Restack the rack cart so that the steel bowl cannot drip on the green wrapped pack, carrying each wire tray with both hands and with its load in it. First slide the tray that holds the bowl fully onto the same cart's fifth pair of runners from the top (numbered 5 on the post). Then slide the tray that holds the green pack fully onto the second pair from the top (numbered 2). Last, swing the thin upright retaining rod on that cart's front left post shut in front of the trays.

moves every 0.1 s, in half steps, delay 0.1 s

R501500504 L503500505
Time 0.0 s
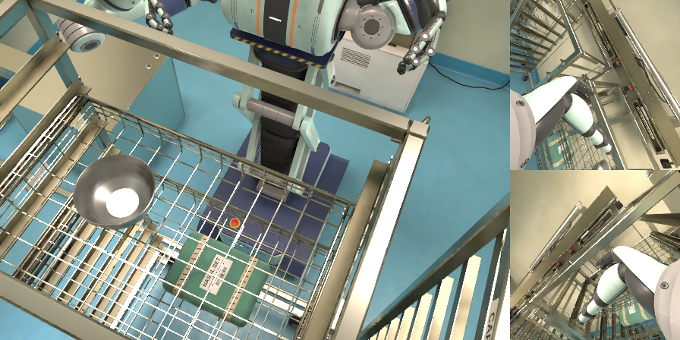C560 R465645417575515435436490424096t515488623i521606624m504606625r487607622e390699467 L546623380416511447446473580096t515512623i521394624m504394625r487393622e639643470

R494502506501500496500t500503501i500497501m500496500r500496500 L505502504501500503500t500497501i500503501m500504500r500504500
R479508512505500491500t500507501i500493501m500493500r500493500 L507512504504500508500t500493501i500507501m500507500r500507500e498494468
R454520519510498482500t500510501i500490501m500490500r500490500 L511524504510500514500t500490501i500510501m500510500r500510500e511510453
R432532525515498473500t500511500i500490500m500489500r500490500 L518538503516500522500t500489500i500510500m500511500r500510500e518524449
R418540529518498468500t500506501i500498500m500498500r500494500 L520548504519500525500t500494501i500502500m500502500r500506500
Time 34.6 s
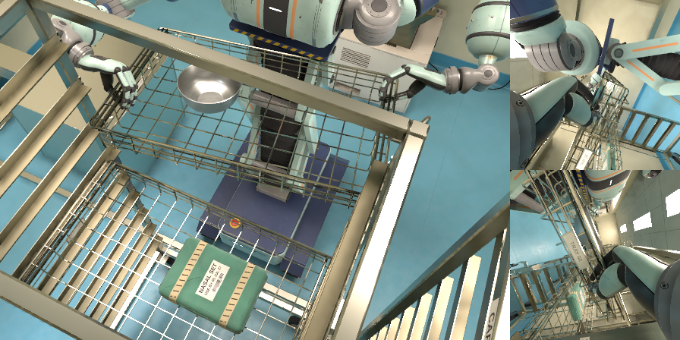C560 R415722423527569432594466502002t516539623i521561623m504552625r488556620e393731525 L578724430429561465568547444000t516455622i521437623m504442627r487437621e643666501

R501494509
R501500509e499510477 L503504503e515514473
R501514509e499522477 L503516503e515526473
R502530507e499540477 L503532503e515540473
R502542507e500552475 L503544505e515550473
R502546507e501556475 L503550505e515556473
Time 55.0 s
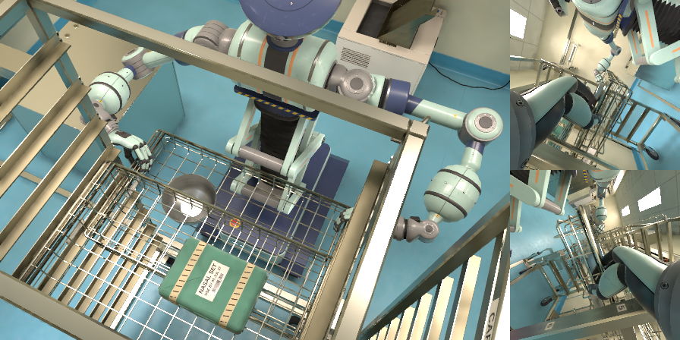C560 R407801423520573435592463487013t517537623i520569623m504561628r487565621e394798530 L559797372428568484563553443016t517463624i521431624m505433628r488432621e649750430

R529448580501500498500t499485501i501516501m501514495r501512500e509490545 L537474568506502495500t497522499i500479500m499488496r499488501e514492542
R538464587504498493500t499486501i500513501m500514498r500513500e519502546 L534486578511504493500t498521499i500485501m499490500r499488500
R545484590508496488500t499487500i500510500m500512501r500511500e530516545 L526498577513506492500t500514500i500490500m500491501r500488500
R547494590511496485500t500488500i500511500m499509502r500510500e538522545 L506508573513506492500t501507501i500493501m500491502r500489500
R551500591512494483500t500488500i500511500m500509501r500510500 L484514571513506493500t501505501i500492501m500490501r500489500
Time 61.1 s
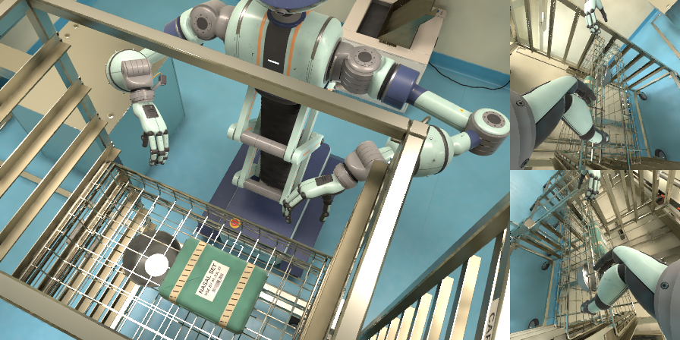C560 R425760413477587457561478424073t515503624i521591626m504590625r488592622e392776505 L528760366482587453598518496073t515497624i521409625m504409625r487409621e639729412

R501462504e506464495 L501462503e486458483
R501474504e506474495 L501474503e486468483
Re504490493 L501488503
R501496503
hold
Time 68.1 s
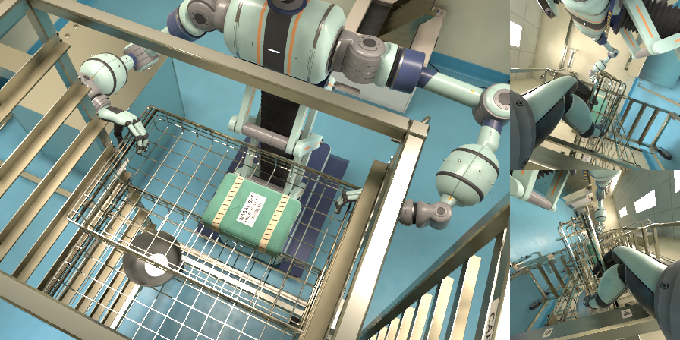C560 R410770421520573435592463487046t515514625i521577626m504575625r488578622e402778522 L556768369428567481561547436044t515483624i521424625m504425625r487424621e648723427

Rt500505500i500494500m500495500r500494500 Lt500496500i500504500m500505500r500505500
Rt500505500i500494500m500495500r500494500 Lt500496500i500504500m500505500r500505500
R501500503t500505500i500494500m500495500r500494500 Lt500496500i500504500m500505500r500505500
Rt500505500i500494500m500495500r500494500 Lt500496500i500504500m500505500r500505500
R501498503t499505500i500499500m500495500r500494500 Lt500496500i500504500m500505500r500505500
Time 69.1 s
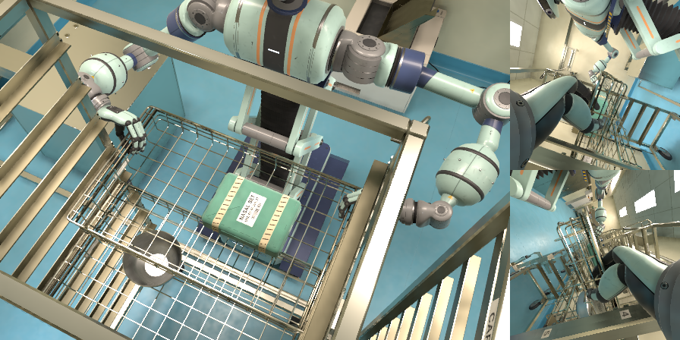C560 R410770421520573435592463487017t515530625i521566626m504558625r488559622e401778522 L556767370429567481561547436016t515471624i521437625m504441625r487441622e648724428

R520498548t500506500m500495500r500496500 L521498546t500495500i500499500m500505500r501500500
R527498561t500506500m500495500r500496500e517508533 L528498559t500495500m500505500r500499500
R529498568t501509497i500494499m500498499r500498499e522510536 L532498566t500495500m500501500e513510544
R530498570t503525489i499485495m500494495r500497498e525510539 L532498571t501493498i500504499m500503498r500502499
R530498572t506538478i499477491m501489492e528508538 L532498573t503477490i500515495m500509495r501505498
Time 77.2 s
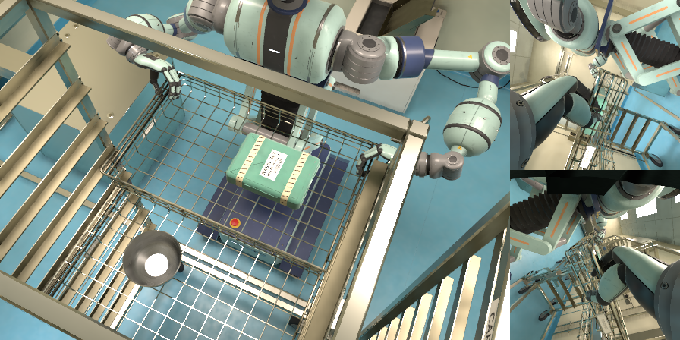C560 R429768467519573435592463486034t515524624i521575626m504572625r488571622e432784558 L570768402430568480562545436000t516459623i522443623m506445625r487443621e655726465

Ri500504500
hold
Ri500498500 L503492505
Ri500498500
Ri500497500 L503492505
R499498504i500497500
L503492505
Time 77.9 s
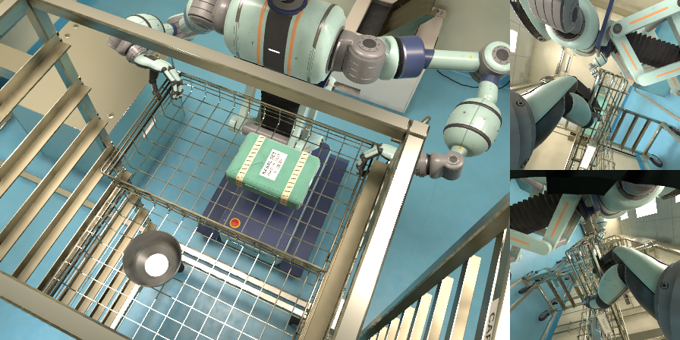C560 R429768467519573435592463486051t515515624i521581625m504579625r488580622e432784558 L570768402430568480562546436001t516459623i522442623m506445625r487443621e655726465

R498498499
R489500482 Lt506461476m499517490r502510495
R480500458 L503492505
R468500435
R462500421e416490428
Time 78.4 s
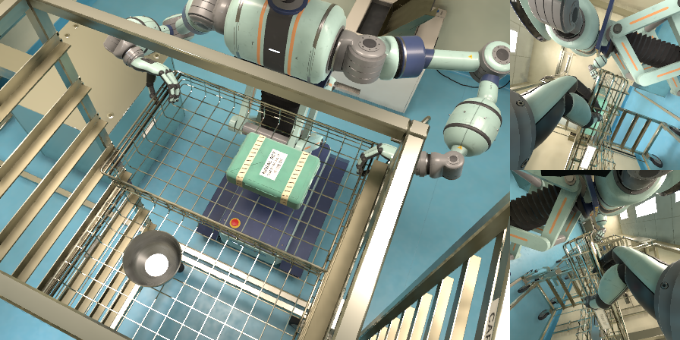C560 R428768464520573435592463486050t515515624i521579625m504579625r488580622e427784555 L570767402430568480562546436001t517460623i522442623m506446625r488443621e655726465

R461500417
R460500414
R460500414
R461500417e438482411 Li499511497m500516490r500509496
R461500417e447484408
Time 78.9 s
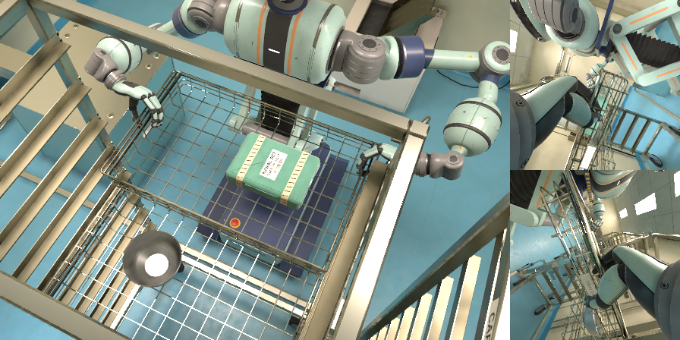C560 R418769442520573435592463486050t515515624i521579625m504579625r488580622e409780539 L570767402430568480562545436001t517460624i522442623m505446625r488443621e655726465

R464500422e457486409
R472498441497500501500 Li498512496m501514491
R482498463
R493498487 L503492505
hold
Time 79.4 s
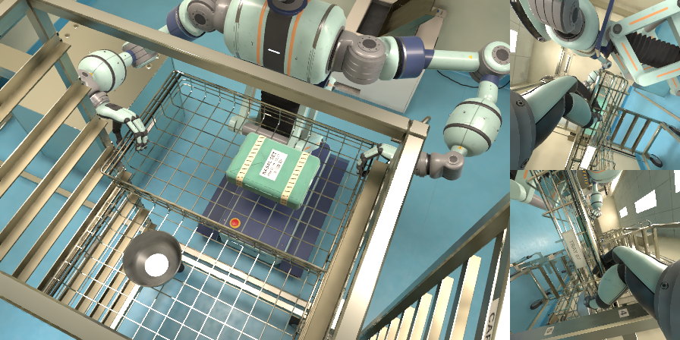C560 R408769422520573435592463487050t515515624i521579625m504579625r488580622e400777523 L570767402430569480562545436001t516460624i521442624m503446625r487443621e655726465

Lt505461476i500513496m503513492r502510495
hold
Lm501515491
Li498512495m498518488r500509495
R501500504
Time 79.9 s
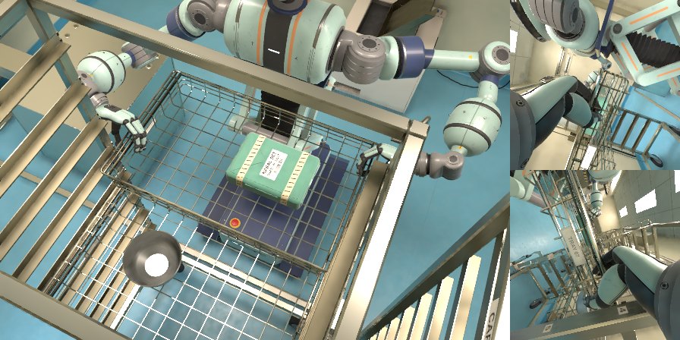C560 R408769421520573434592463486050t515515624i521579625m504579625r488580622e400777523 L570767402430568480562545436001t518460624i523442624m508446625r489443621e655726465

hold
Li499511497m501515491
hold
Li500512496m503513492
Lm504511493
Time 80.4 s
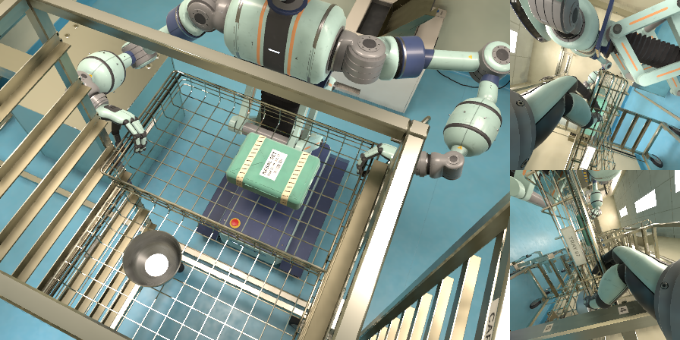C560 R408770421520573434592463486050t515515624i521579625m504579625r488580622e400777523 L570767402430568480562545436001t516460624i521442624m501446625r487443621e655726465

R503500505t500503500i500496500m500497500r500496500 Lt505461476m504512493
R505500504t500505500i500495500m500495500r500495500 Li499511496m501516490
R507498504i500495500r500495500
R507498504t500504500i500495500m500495500r500495500
R505498504t500504500i500495500m500496500r500495500 Lt503461476m502514492
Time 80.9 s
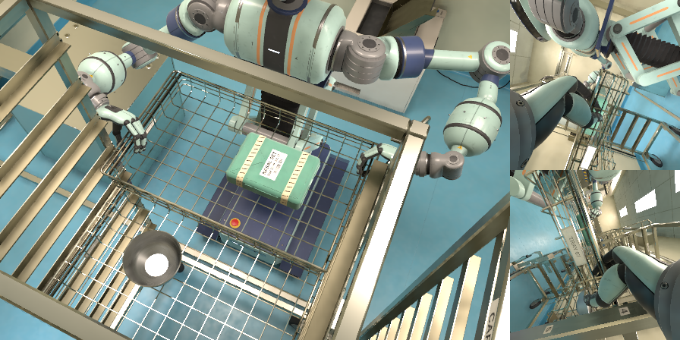C560 R409770421520573434592463486041t515518624i521575626m504575625r488575622e401777523 L570767402430568480562545436001t517460624i522443624m503446625r487443621e655726465

Ri500495500m500496500r500495500
Rt500504500i500495500m500496500r500495500
Rt500504500i500494500m500496500r500495500 Lm504512493r502510495
Rt500504500i500494500m500496500r500495500
Rt500504500i500494500m500496500r500495500 Lm504513492
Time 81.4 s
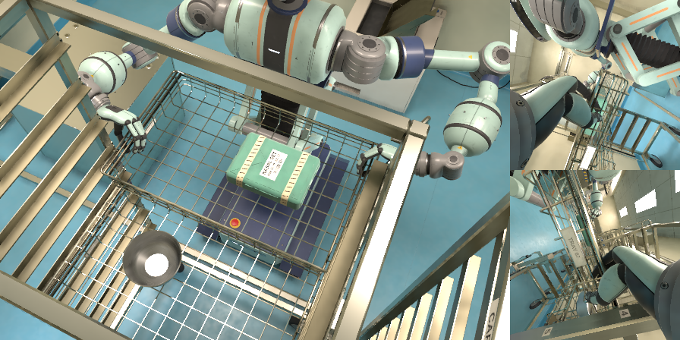C560 R409770421520573434592463486029t515524624i521567626m504569625r488568622e401777523 L570767402430569481562545436001t516460624i521443624m501446625r487443621e655726465

Rt500504500i500494500m500496500r500495500 Lm503514491r501509495
Rt500504500i500499500m500496500r500495500 Lt503461476m501516490
Rt500504500m500496500r500495500 Lm498518488
Rt500504500m500496500r500495500
Rt500504500m500495500r500495500
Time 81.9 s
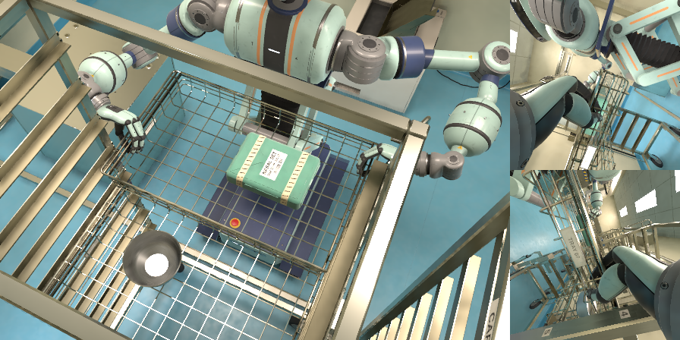C560 R409770421519573434592463486018t515529624i521562626m504563625r488560622e401777523 L570767402430568480562545436001t517460624i522443624m506446625r487443621e655726465

Rt500504500m500495500r500495500 Lm501516490
Rt500504500m500495500r500494500
Rt500504500m500495500
Rt499500500m500495500r500499499 Lm503514491r502510495
Rt500499500m500495500
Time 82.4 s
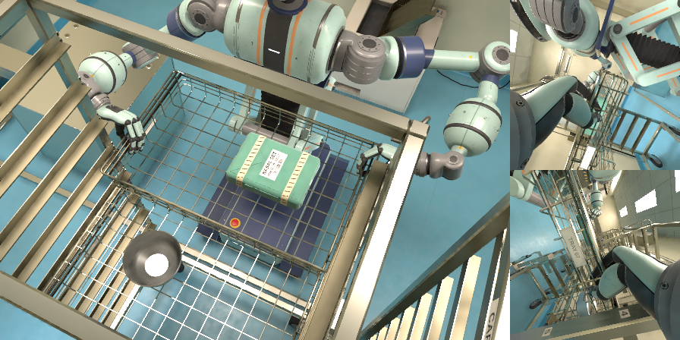C560 R409770421519573435592463486010t515534625i521562626m504555625r487553623e401777523 L570767402430569481562546436001t516460624i521443623m502446625r487443621e655726465

R501498504t502517494i500490497m500497498r500499499
R501494504t504534484i499481492m501494495r501495498
R501490504t506543475i499476489m501490493r501493497 L503492505
R501488504i500484493m501489493r501492496 L503490505
R502482507496498499500i500487495 L504486508498502506500
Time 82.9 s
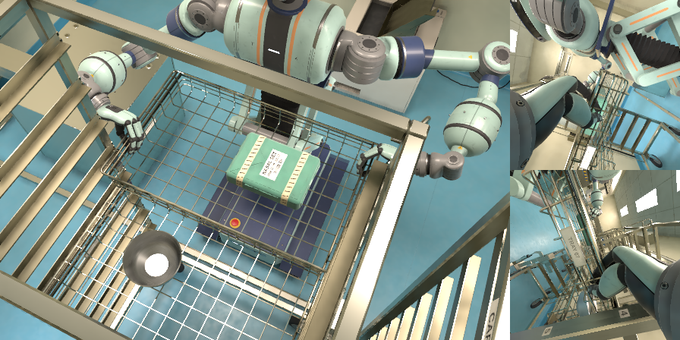C560 R409770421519574435592464486000t516537624i520553622m505552624r488553622e400777523 L570767402430569481562545436001t516460624i521443623m501446625r488443621e655726465

R501474509494498498500r501492496 L504482508496502507500
R503468511492498500500i497488495 L505478510495502509500t502461476m504515491r501509495
R503462516490496499500 L507478513495502509500
R505462518490496499500 L506480514493502508500
R505468518490498499500 L507480517493502508500m503516489
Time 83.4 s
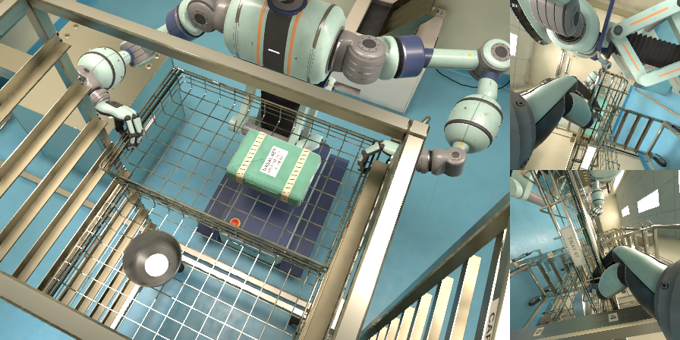C560 R409765422517572433593466487000t517538623i521553623m506552624r487553622e399775524 L570764403429567478561544435001t516460623i521443624m503446625r488443621e655727468

R507472517490498497500 L509480518493502508500
R507472517490498497500 L510482516495502509500
R505472516490498499500 L508484515495502509500
R503474516490498499500 L507486513495502509500
R504478514 L507488513496502507500
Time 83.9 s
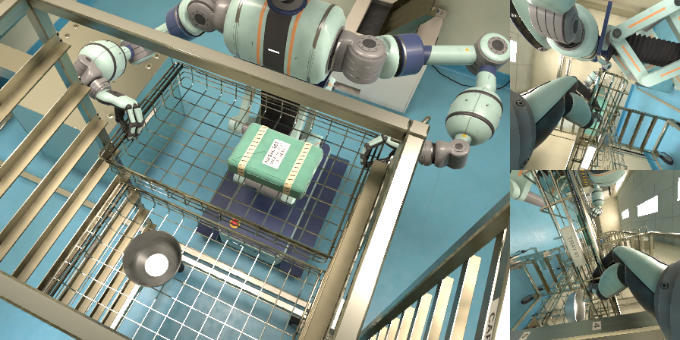C560 R411759424515569429594467489000t517538623i520553623m506552624r487553622e399775526 L571761406427564475560542432001t516460623i521443623m502446625r488443621e654727473

R503484511495496496500t504540476m499488493r502491496e501506477 L505490510
R501488509 L506492508498502506500e501510471
hold
hold
hold
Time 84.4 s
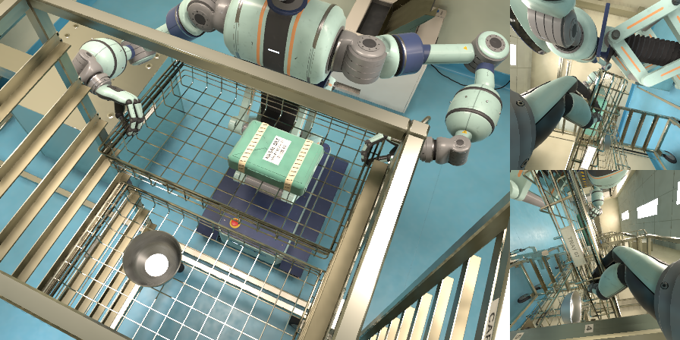C560 R411755426515567427594468490000t517538623i520553623m507552624r488553622e400775525 L572760407427562473560541431001t516460623i521443624m502446625r488443620e654728476

R501494509i500489495m498487492 L503492509
R501494511495496496500 L505492516498500506500
R500494513495494496500 L507492525t501461476m504517489
R501494517493494496500i499490496m502490494 L506494533496498505500
R499494516493492496500 L506494540496498505500
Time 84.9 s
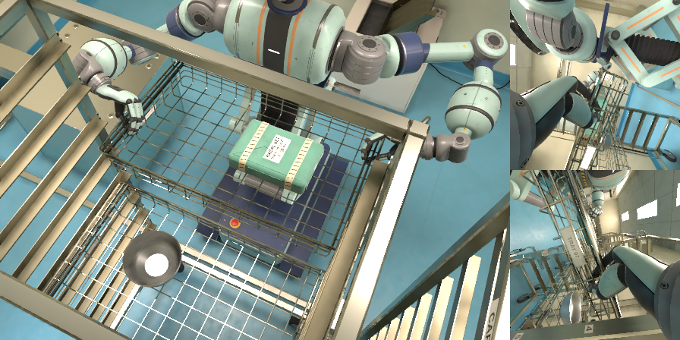C560 R411755426515566426594468491000t517538623i522553622m502552624r488553622e400776526 L572759409427562472561540431001t516460623i521443623m502446625r488443620e653728479

R500494515493492496500 L506494542498496508500
R498494508495492496500 L505494539498496506500
R496494501495492496500 L501494536498496506500
R495494496495490496500t503540476m503489493 L500494534498496506500e495508511
R495494496497490497500 L500496534500496506500
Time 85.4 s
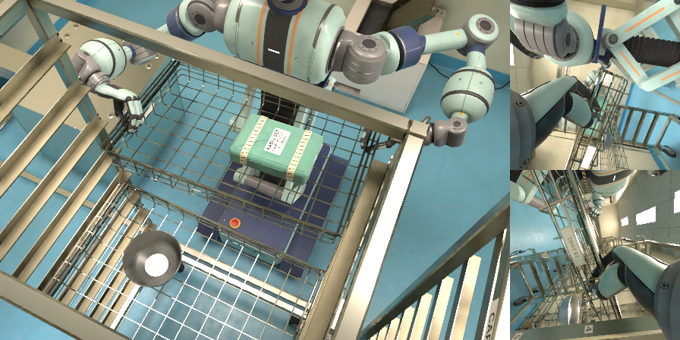C560 R411755427519564425595468496000t517538623i521553623m502552624r488553622e400776525 L572759417428561466564538433001t516460623i521443624m503446625r488443621e650727492

R497492497497490497500 L500496534500496506500
R499492497497492497500 L502496532e501486504
R504494493497492497500 L508496528501498504500e503476497
R512494487495490494500 L515496519501496504500t500461477m503518488e504478493
R517494486495492494500 L521496515e507482490
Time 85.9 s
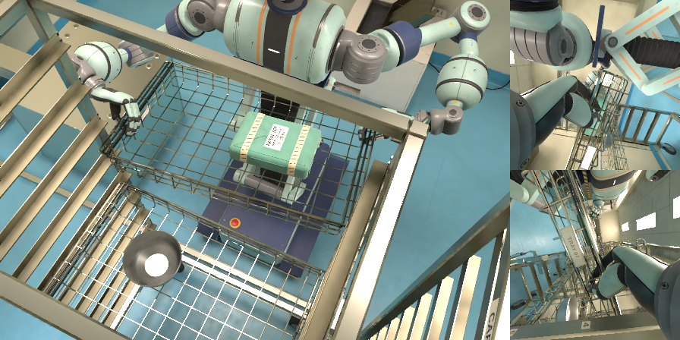C560 R410755425523564426595468502000t516538623i521553623m501552624r488553622e398774521 L572759424430560462567538437001t516460623i521442624m503446625r488443620e646724502

R519492491497494497500t502540476i499491497m504488493 L522494511500498506500e510482482
R516492497497494497500 L518494510e512482474
R510494501 L513494511e515486473
R505496504 L508494507500502506500
R503496505495496494500
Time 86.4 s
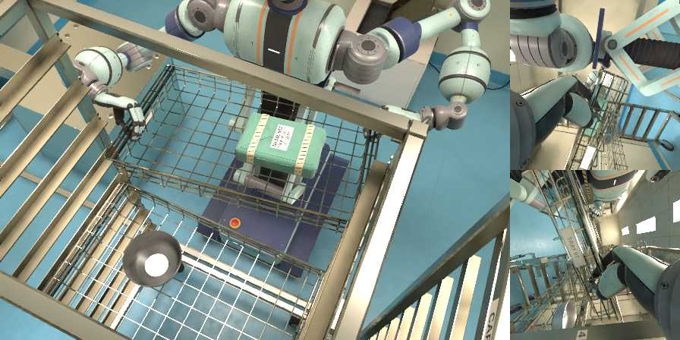C560 R414755421526563427595468505000t516538623i521554623m501552624r488553622e398775517 L575759426431560460569539439001t515460623i521442624m503446625r488443620e644718505

Rt502540476i499490496m504487492r501491495 L505496506500504508500
hold
hold
hold
hold
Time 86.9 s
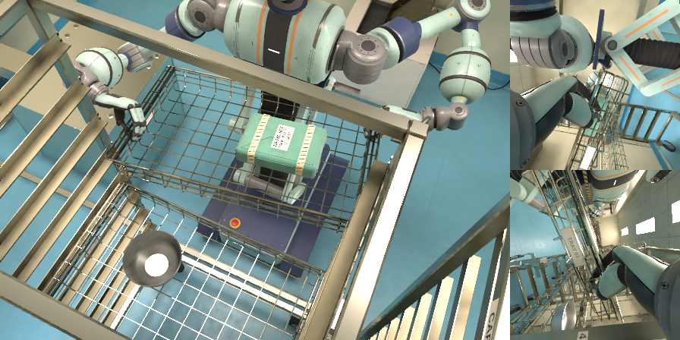C560 R414755421526563427594468506000t516538623i521554623m501552624r487553622e398775517 L576760426430559460568539439001t515460624i522442624m503446625r488443621e644718505

hold
Rt501540476i500491497m504486491 L504494508
hold
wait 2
R502490507497496495500 L505490506t500461476m502519487
R502480507e495484482 L505482506e514490475
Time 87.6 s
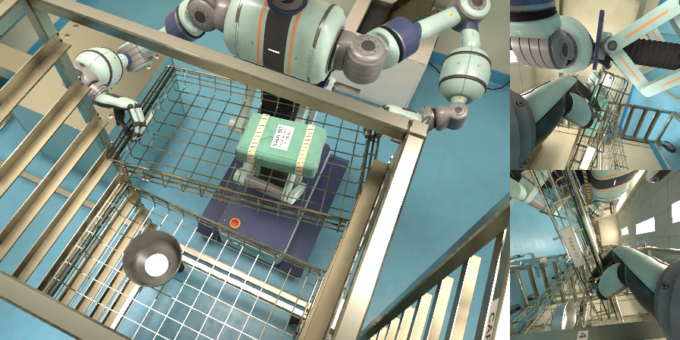C560 R414755421526563427594468506000t516538623i521554623m504552624r487553622e398775517 L575759426430559460568539438001t515460624i522442624m503446625r488443620e644718505

R502466507e497470482 L505468506e514476475
R502454507e500458481 L505454506e513464477
R502444507e499454477 L505444506m500518488e513460477
R502438507e495452475 L505438506e511456478
R503446505e497458476 L505446506e511462478
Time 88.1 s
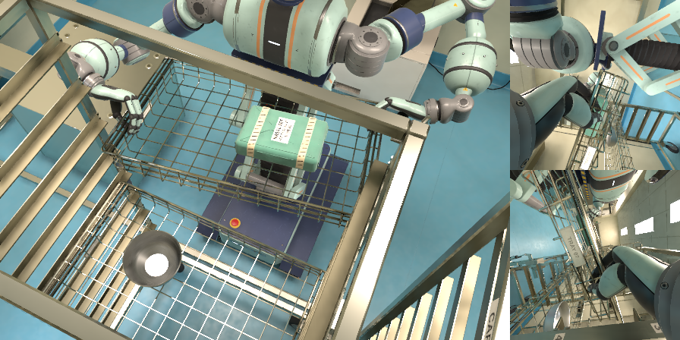C560 R414745421526563427594467506000t516538623i521554623m504552624r487553622e397767518 L575750426430559461568539438001t516460623i522442624m505446625r488443620e644710505

R503454505e499462477 L506452508500502506500e511466478
R502458507e503464478 L506458506e513468479
R504454508e503462478 L506456506e513466479
R504454508e503460478 L506456506e513466479
R502452507i499492497m502487491r502490495e501458477 L506452506e513462479
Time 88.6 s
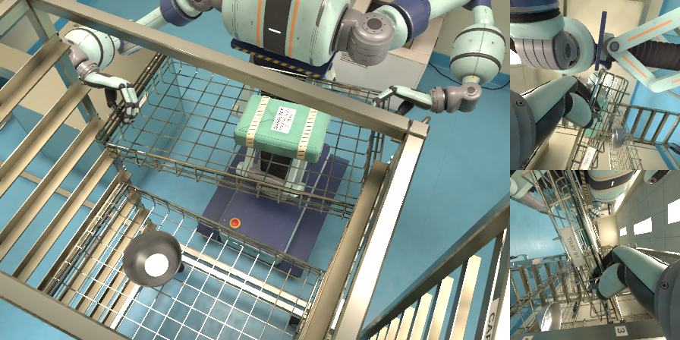C560 R414735421526563427594467506000t516537623i521554623m504551624r487553622e397756518 L575740426429559461568539438001t516460623i522442624m505446625r488443620e644698505

R502452507e501458477 L506452506e513462479
R503452505e501458477 L506452506e513462479
R503452505t501541476m503486491e501458477 L506452508e513464479
R504458508e503462478 L506458508e513466477
R504470508e506470481 L508468507e514472475
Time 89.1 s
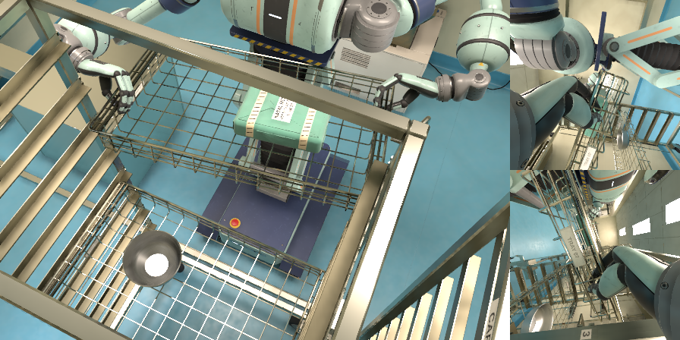C560 R414724421526563427594467506000t515537623i521554623m502551624r487553622e397744517 L575728426429559461567539437001t516460623i522442624m505446625r488443620e644687505

R504484508m500487492e507486479 L508482507e515490473
Re503500476 Le515504473
Rm499488492r502490494
Rm498489493
hold
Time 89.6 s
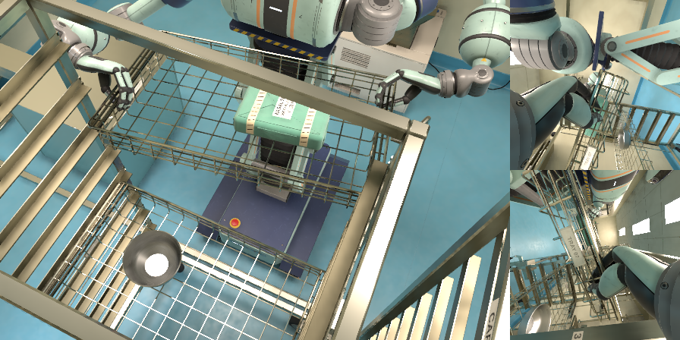C560 R414721421526563427594467506000t516538623i521554623m506552624r487553621e398740518 L575725426429559461568540438001t516460623i522442624m505446625r488443620e644682505

Rm499488492r502489494
R501490504m497489493 L505494506
R499488504t501541475m499488492 L503494505e520494464
R496484499497496497500m504485490e492492466 L499494502501502509500e521488458
R493480496e489486463 L494496498
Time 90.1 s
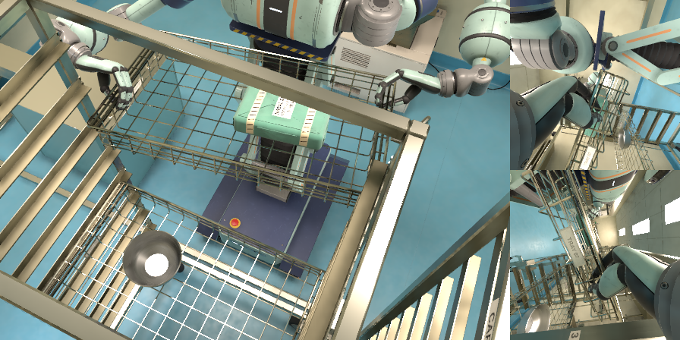C560 R414720421527563427594467506000t515538623i521554623m502552624r488553621e397740517 L575725426430559460568539438001t516460623i522442624m505446625r488443620e644681505

R490466493496496499500m501486491e486474458 L492488493501504511500e527496448
R494472492498496499500e487484454 L495494496501504511500e524504451
R497466491498496499500e486482450 L499488497
R500460494498496499500m500487492e486480452 L500484500501504509500
R501462498498496499500e488482457 L501480503501502509500
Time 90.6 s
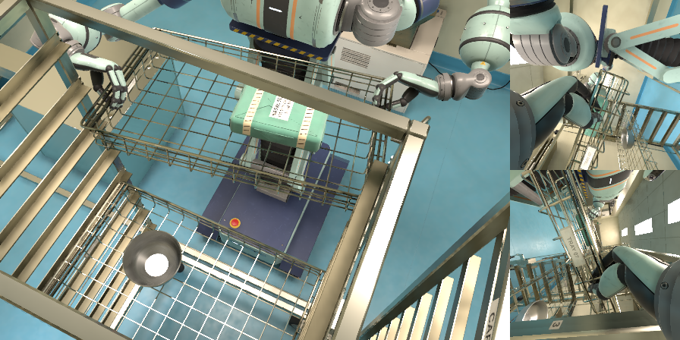C560 R412714417525565428595470507000t515538623i521554623m506552624r488553621e394735512 L573724424428557460567542439001t516460623i522442624m505446625r488443620e646679501

R501464504e490484459 L503478505501502509500
R502462507m502486490e492486464 L504476508501504509500
R503466509497498497500e493488468 L503478509
R503466509e493486468 L506478508
R503472511497496497500m500487492e495490469 L504480508500504508500
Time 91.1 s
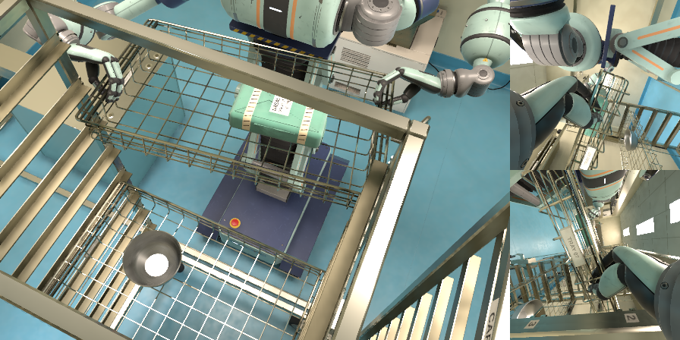C560 R412706416524566428596472507000t515538623i521554623m505552624r488553621e391730509 L573719424427556461566545440001t516460623i522442624m505446625r488443620e645679502

R503476509497496497500e497492470 L504482508
R501482509e500496473
Re502500473
L503494505
L505494506
